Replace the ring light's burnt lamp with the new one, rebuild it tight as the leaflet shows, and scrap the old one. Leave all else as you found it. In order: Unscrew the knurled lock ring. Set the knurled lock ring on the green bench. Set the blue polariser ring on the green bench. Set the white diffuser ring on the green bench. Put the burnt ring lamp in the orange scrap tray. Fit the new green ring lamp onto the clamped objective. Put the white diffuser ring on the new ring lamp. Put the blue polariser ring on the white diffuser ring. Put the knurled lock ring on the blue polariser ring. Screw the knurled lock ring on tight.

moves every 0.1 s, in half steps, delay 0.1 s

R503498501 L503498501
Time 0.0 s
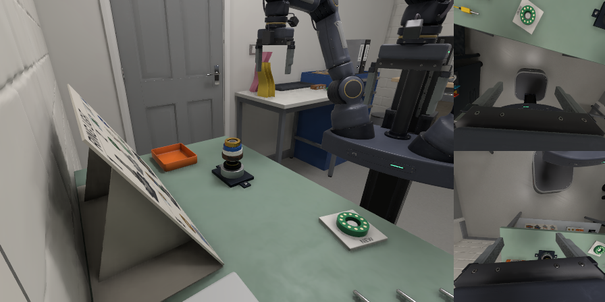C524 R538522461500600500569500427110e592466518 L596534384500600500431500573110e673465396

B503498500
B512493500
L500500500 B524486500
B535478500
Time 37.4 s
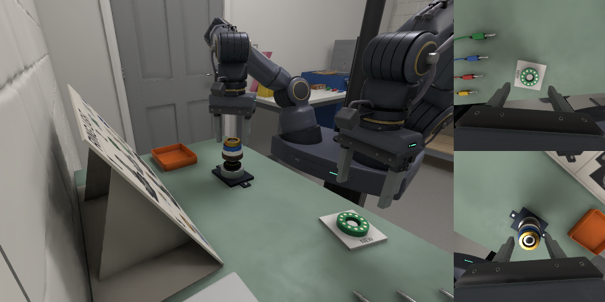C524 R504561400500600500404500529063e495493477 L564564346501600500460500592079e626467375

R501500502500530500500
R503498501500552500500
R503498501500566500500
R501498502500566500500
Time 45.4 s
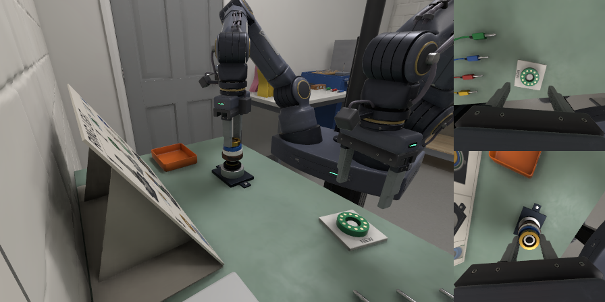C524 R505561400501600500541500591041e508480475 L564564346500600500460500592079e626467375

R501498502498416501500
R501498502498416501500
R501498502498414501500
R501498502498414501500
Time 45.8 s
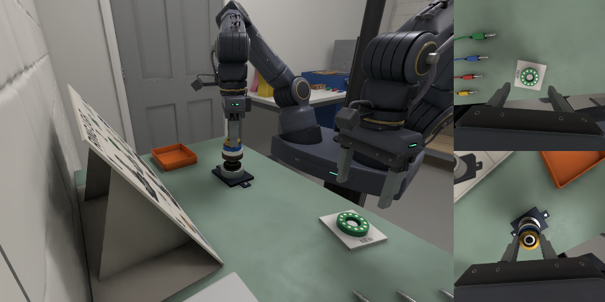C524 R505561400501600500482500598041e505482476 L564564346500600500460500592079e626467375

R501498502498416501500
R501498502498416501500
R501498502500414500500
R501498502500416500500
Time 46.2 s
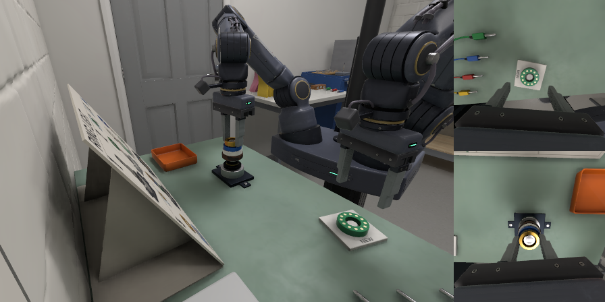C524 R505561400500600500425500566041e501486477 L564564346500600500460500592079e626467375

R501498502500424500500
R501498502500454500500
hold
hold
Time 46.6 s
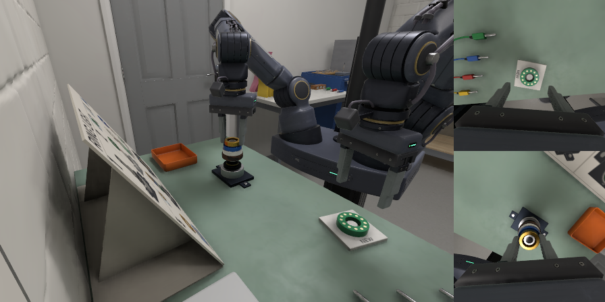C524 R504561400500600500404500529041e499488477 L564564346500600500460500592079e626467375

R501498502500500500500
hold
hold
hold
R501496502
hold
R501498502
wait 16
R501498502500500500522
hold
hold
hold
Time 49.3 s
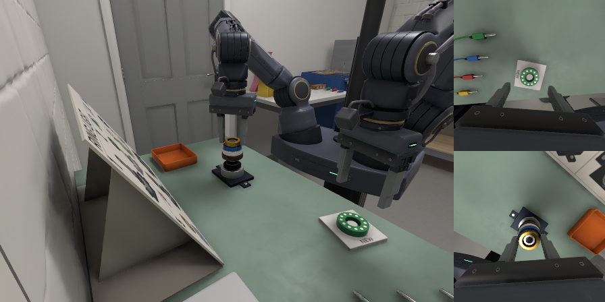C524 R504561400500600500404500528054e499488477 L564564346501600500460500592079e626467375

hold
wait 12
R501500502500506500500
R501500502500528500500
R503498501500552500500
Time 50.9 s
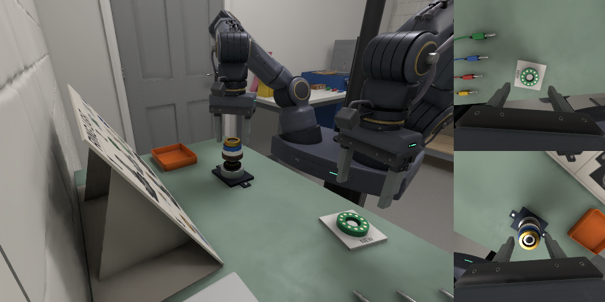C524 R504561400500600500405500530063e499488477 L564564346501600500460500592079e626467375

R503498501500564500500
R501498502500566500500
R501498502500564500500
R501498502500566500500
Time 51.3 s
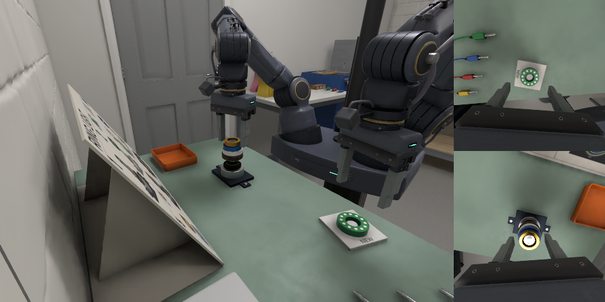C524 R504561400500600500424500565063e502485476 L564564346501600500460500592079e626467375

R501498502500566500500
R503498501500564500500
R501498502500566500500
R501498502500566500500
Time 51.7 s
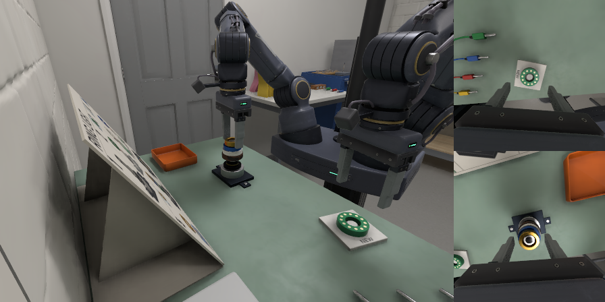C524 R504561400501600500461500592063e505482476 L564564346501600500460500592079e626467375

R501500502500564500500
R503500501500564500500
R501498502500564500500
R501498502500566500500
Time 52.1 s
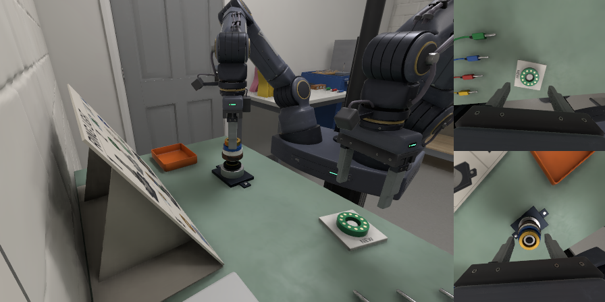C524 R505561400501600500513500599063e509479475 L564564346501600500460500592079e626467375

R501498502500566500500
R501498502500566500500
R501498502500564500500
R501500502500564500500
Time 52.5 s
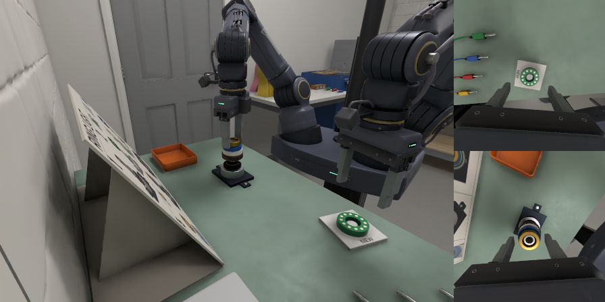C524 R504561400501600500556500583063e511477474 L564564346501600500460500592079e626467375

R500500500500566500500
R503498501500566500500
R501498502500564500500
R501498502500564500500
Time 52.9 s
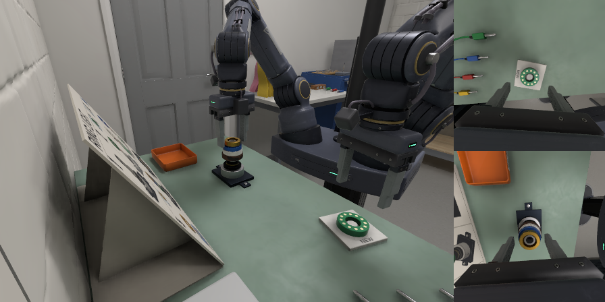C524 R504561400500600499584500554063e513476473 L564564346501600500460500592079e626467375

R501498502500566500500
R501498502500566500500
R501498502500566500500
R501500502500566500500
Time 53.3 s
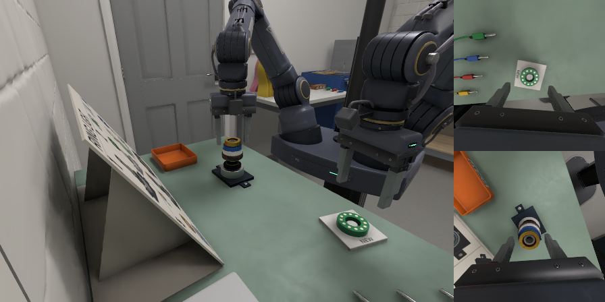C524 R504561400500600499599500511063e516474472 L564564346501600500460500592079e626467375

R501498502500560500500
R501500502499538498500
hold
R501500502500502500500
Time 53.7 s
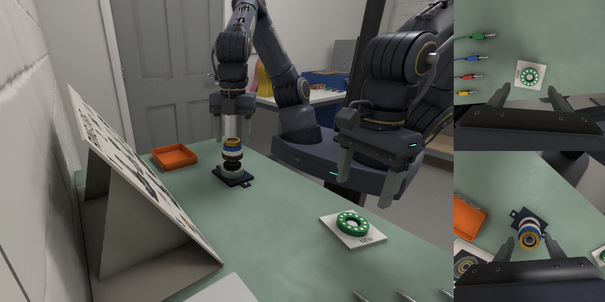C524 R504561400501600499596499472063e518473472 L564564346500600500460500592079e626467375

hold
hold
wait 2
R501498502500500500495
hold
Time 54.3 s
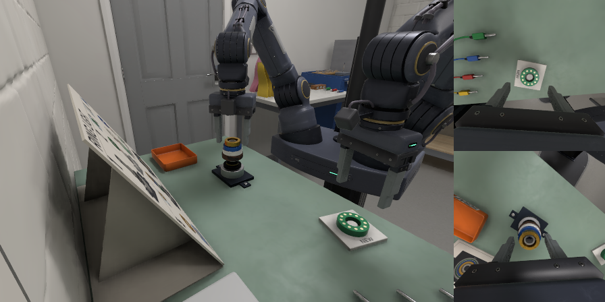C524 R504561400500600499596499471063e518473471 L564564346501600500460500592079e626467375

hold
hold
hold
R501498502500500500495
hold
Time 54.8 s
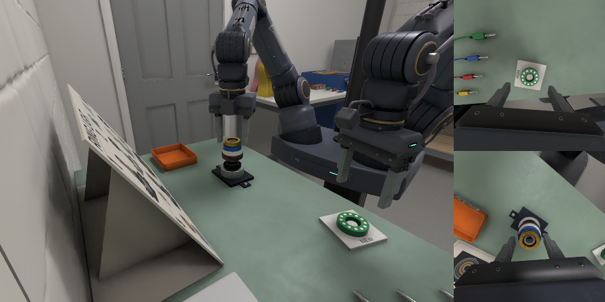C524 R504561400500600499596499471053e518473471 L564564346501600500460500592079e626467375

R501498502500500500495
hold
R503500501500500500495
hold
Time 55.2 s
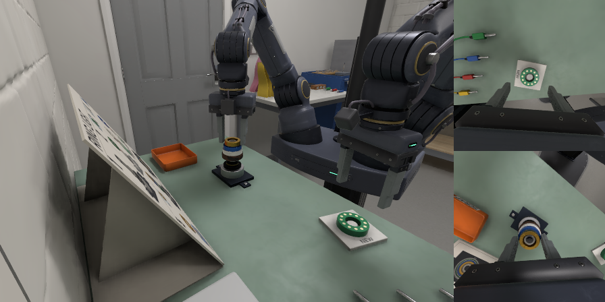C524 R504561400501600499596499471043e518473471 L564564346501600500460500592079e626467375

R501500502498500501495
hold
R501498502
R501498502500500500495
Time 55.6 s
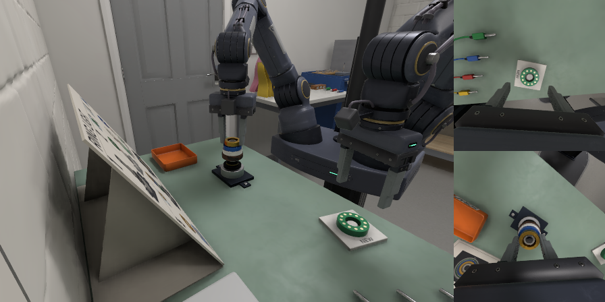C524 R504561400500600499596499471041e518473472 L564564346501600500460500592079e626467375

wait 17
R501498502500492500500
R501498502500464500500
R501498502500434500500
R501498502500418500500
R501498502500414500500
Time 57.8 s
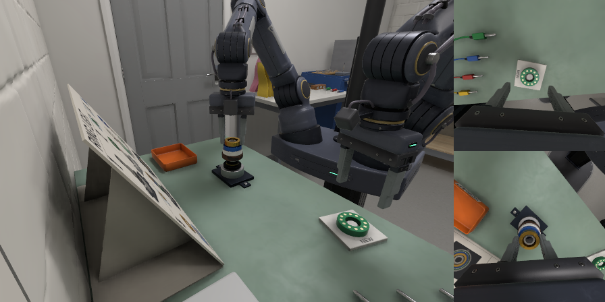C524 R504561400500600499600499494041e517473472 L564564346500600500460500592079e626467375

R501498502500416500500
R501498502500414500500
R501498502500414500500
R501498502500416500500
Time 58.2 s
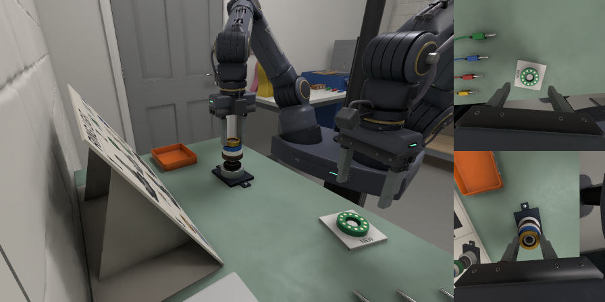C524 R505561400501600499582500558041e513476473 L564564346500600500460500592079e626467375

R501498502498414501500
R501498502498414501500
R501498502498414501500
R501498502498416501500
